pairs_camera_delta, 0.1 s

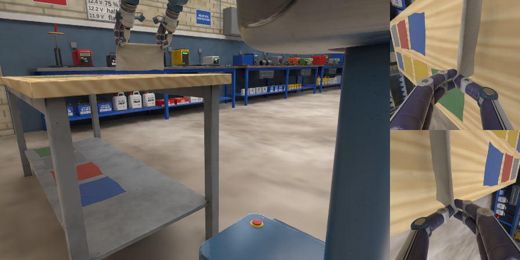R -161 -412 1171, -39 65 65, -52 -74 43, 0, tips 0 -8 145, 12 4 147, -12 3 146. L -321 -379 1042, -39 65 65, 52 74 -43, 0, tips 0 8 146, 12 -4 147, -12 -3 146. Camera 819, -2 -97 -24

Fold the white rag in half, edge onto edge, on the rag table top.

R: position x=+9 y=+21 z=-5 rotation rx=-0.3 ry=+0.3 rz=-0.5 thumb thumb_x=+0 thumb_y=+23 thumb_z=-13 index index_x=+0 index_y=-19 index_z=-11 middle middle_x=+0 middle_y=-17 middle_z=-10 | L: position x=+9 y=+21 z=-5 rotation rx=-0.4 ry=+0.0 rz=-0.4 thumb thumb_x=+0 thumb_y=-25 thumb_z=-14 index index_x=+0 index_y=+22 index_z=-12 middle middle_x=+0 middle_y=+18 middle_z=-10
